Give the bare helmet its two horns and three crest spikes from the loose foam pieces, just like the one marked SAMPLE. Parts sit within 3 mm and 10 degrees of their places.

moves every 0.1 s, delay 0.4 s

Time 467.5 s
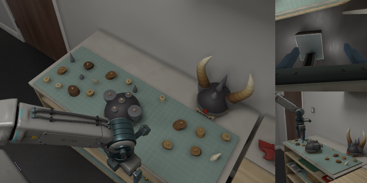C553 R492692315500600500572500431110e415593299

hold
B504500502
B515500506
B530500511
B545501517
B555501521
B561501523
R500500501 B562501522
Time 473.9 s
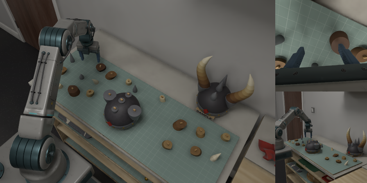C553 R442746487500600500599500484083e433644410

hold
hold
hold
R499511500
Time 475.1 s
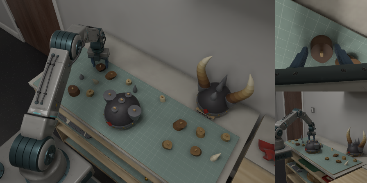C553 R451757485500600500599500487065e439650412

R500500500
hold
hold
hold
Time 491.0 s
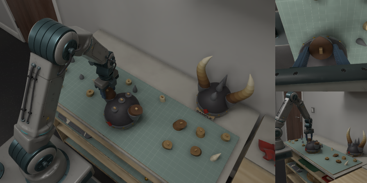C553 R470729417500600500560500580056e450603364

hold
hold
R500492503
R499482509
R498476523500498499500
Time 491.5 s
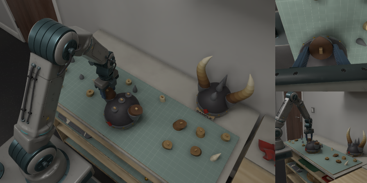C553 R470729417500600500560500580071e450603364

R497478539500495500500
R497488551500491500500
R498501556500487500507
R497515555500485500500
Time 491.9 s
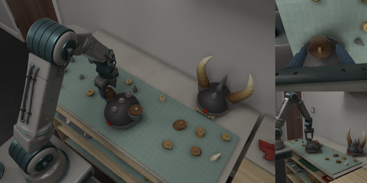C553 R470723421500600500559499581071e448602363

R497526552500484500500
R497534548500484500500
R497538545501485500500
R498538540501485500500
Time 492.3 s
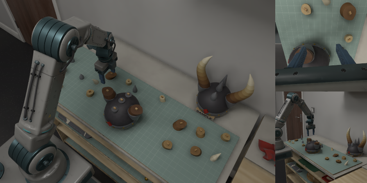C553 R469721441500600500547500588078e452610375

R498537534501485500500
R499531523501487500500
R499525514501490499500
R500515506501494499500
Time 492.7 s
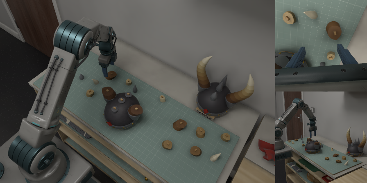C553 R467737462500600500524500597078e457627391

R500506501500497500500
hold
hold
R500512500
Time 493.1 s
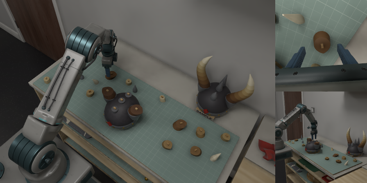C553 R467747469500600500510500599078e459637398

R500523500500500500488
R501524500
R501516500501500500484
R500509500
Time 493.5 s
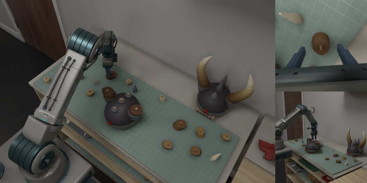C553 R467748469500600500509500600078e459638398

R500505500
hold
hold
R500500500500500500481
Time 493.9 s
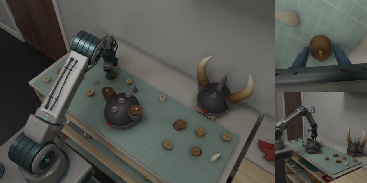C553 R467757469500600500509500600060e460642401

hold
hold
hold
hold
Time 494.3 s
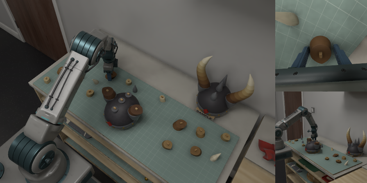C553 R467757469500600500509500600052e460642401

hold
R500491498
R500483497500501500500
R500481496500504500500
R500486496499508500500
R500488495500513500500
R500487494500518500500
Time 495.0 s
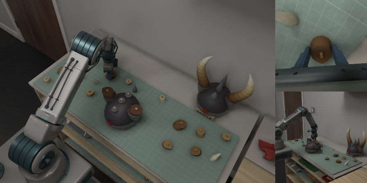C553 R467755469500600501509499600052e460640399

R500486493500520500500
R501487493500520500500
R500487492500520500500
R501487491500521500500
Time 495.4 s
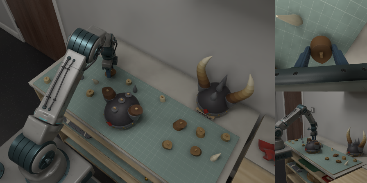C553 R467748467500600500527500596052e458635397

R500487491500521500500
R500488490499520501500
R500487491499520501500
R501488490500520500500
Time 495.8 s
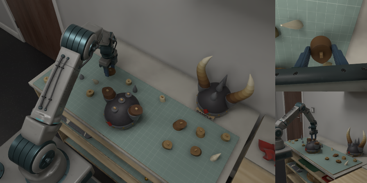C553 R467743463500600501554499584052e455629395

R501488491500520500500
R501488490500520500500
R500488490500520500500
R500488490500520500500
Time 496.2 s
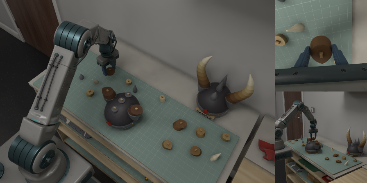C553 R467738460500600500574500568052e451624392

R500488490500521500500
R501488490499521500500
R500488490500520500500
R500488491500520500500
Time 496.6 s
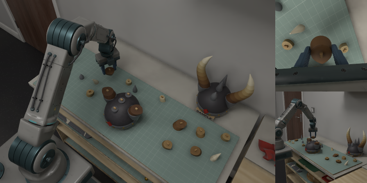C553 R467733455500600500592500540052e448619389

R501488490500520500500
R501488490500520501500
R500489489500520501500
R500489489500520500500
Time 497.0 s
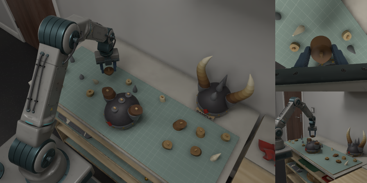C553 R467728452500600500599500515052e444615385

R501489489500520500500
R501489489500520500500
R501490488500521500500
R500490488499520500500
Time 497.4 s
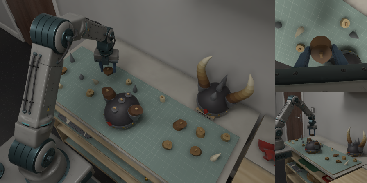C553 R468724448500600500599500486052e441611382

R500490488499520500500
R500491487500520500500
R501492487500520500500
R501492487500520500500
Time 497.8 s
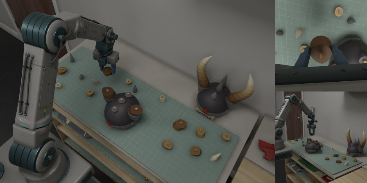C553 R468719442500600500589500454052e438607378

R500494486500521501500
R500495485500521500500
R501496485500520500500
R501497485500520500500
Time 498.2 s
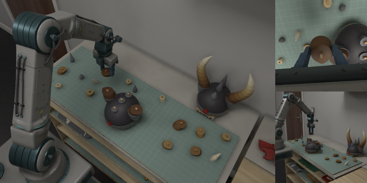C553 R468716438500600500574500433052e435604374

R501498485500520500500
R500500485500520500500
R500501486500520500500
R501502487500520500500
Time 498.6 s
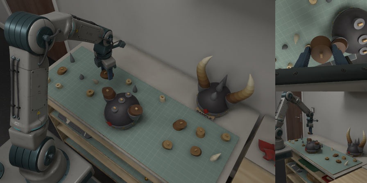C553 R468714432500600500551500414052e433601370

R501503488500520500500e493498498
R500504489500520500500
R500505490500520500500
R501505491500521500500
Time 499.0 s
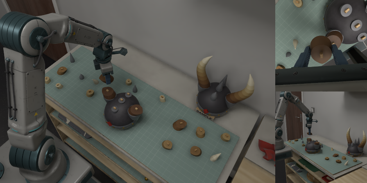C553 R469714426500600500524500403052e431600367

R501505492500520501500
R500505494500519500500
R500503496500512500500
hold
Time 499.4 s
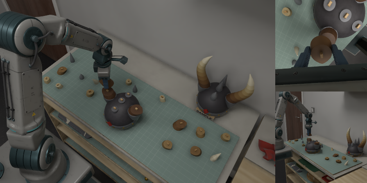C553 R469715421501600500495500400052e429599367

hold
R500500500500500500500
R500500500500502500500
R500501499500508500500
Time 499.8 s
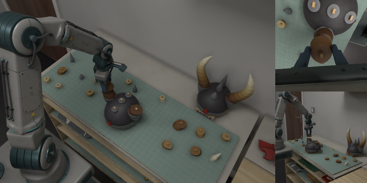C553 R469717419500600500473500404052e428599367

R501503498500515500500
R501504498500520500500
R501504498500520500500
R500504498500516500500
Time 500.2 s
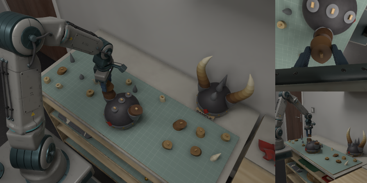C553 R469717419500600500471500404052e428599367

R500504499500512500500
hold
R500501500500502500500
hold
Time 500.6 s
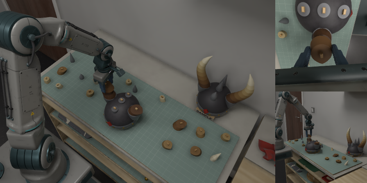C553 R469719418500600500447500415052e427600369

hold
R499500501
R497501501501500500500
R497502502
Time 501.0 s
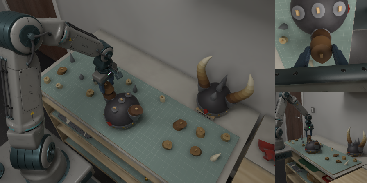C553 R469720418500600500440500420052e427600370

R497503501501499500500
R498504501
R499505500
R500505500
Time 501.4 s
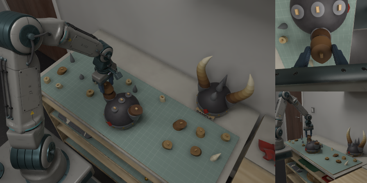C553 R468720418500600501440501420052e426600370

R501506500
R501506500
R500506500
R500505500
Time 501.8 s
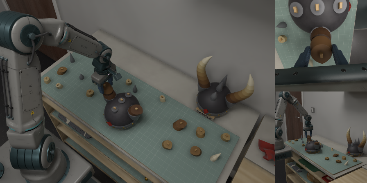C553 R468722419500600501441501420052e427601371

R500505500
R500506500
hold
R500500500
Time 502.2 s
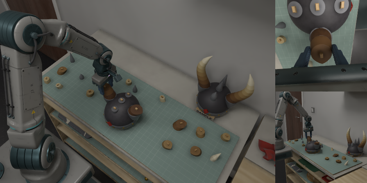C553 R468724419500600501441501419052e427602372

hold
hold
hold
hold
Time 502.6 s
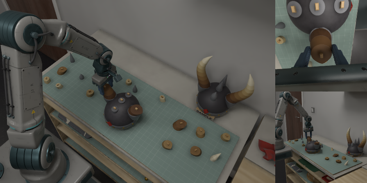C553 R468724419500600500441500419052e427602373

hold
R500500500500500500515
hold
hold
hold
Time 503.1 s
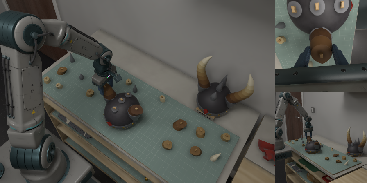C553 R468724419500600501441501420057e427602372

R502497499
R508489497
R518481494
R533478489500497500500
R545480485500493500500
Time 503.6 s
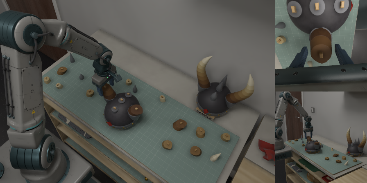C553 R468724419500600501441501419067e427602372

R553486483500489500500
R555493482499487500512
R556501482499486499500
R556508482500486499500
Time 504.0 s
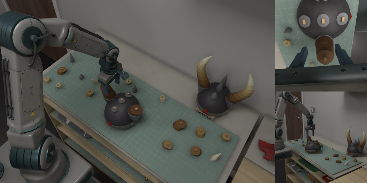C553 R480716415500600501444501417067e431600368

R554515481500486499500
R553521482500486500500
R551525484500486500500
R550527484500486499500
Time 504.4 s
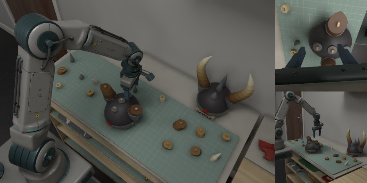C553 R503715407500600501462501408079e444603369

R549528483500486499500
R549529483500486499500
R549530484500486500500
R547530485499486500500
